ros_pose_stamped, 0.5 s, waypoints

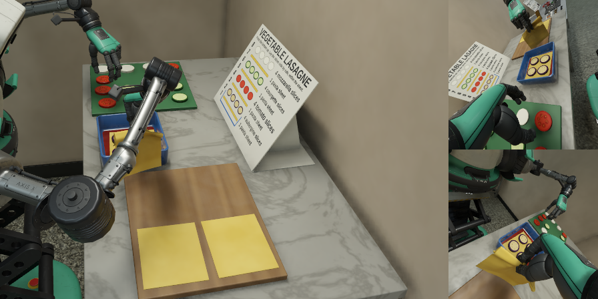R 440 -88 148, 0 0 -100, -32 95 0, 0, tips 14 36 125, 25 45 124, 6 48 126, -10 43 56, -22 42 50. L 399 302 123, 1 -1 -100, -57 82 -1, 61, tips 15 -8 124, 24 -85 125, 6 -85 125, -10 -40 66, -21 -40 59. Base. Camera 317 -1045 771, 28 77 -57, 95 -30 6
right_pose: {position: {x: 0.4403, y: -0.0880, z: 0.1482}, orientation: {x: 0.160, y: -0.987, z: 0.000, w: 0.001}}
right_gripper: {position: 0.0000}
right_thumb: {thumb_x: 0.0142, thumb_y: 0.0356, thumb_z: 0.1255}
right_index: {index_x: 0.0250, index_y: 0.0450, index_z: 0.1238}
right_middle: {middle_x: 0.0063, middle_y: 0.0483, middle_z: 0.1262}
right_ring: {ring_x: -0.0099, ring_y: 0.0428, ring_z: 0.0557}
right_little: {little_x: -0.0219, little_y: 0.0416, little_z: 0.0504}
left_pose: {position: {x: 0.3992, y: 0.3017, z: 0.1226}, orientation: {x: -0.299, y: 0.954, z: -0.007, w: 0.001}}
left_gripper: {position: 0.0614}
left_thumb: {thumb_x: 0.0149, thumb_y: -0.0085, thumb_z: 0.1244}
left_index: {index_x: 0.0238, index_y: -0.0850, index_z: 0.1252}
left_middle: {middle_x: 0.0062, middle_y: -0.0848, middle_z: 0.1249}
left_ring: {ring_x: -0.0099, ring_y: -0.0404, ring_z: 0.0662}
left_little: {little_x: -0.0210, little_y: -0.0396, little_z: 0.0590}
base: {forward: 0.0000, left: 0.0000, turn_left: 0.000}

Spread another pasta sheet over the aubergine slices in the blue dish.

right_pose: {position: {x: 0.4400, y: -0.0865, z: 0.1454}, orientation: {x: 0.134, y: -0.991, z: 0.000, w: 0.001}}
right_thumb: {thumb_x: 0.0186, thumb_y: 0.0690, thumb_z: 0.1106}
right_index: {index_x: 0.0194, index_y: 0.0356, index_z: 0.1191}
right_middle: {middle_x: 0.0043, middle_y: 0.0339, middle_z: 0.1173}
right_ring: {ring_x: -0.0101, ring_y: 0.0423, ring_z: 0.0561}
right_little: {little_x: -0.0214, little_y: 0.0411, little_z: 0.0513}
left_gripper: {position: 0.0616}
left_thumb: {thumb_x: 0.0150, thumb_y: -0.0079, thumb_z: 0.1244}
left_index: {index_x: 0.0238, index_y: -0.0846, index_z: 0.1252}
left_middle: {middle_x: 0.0062, middle_y: -0.0850, middle_z: 0.1250}
left_ring: {ring_x: -0.0099, ring_y: -0.0405, ring_z: 0.0663}
left_little: {little_x: -0.0215, little_y: -0.0395, little_z: 0.0583}
base: {forward: 0.0000, left: -0.0001, turn_left: 0.000}
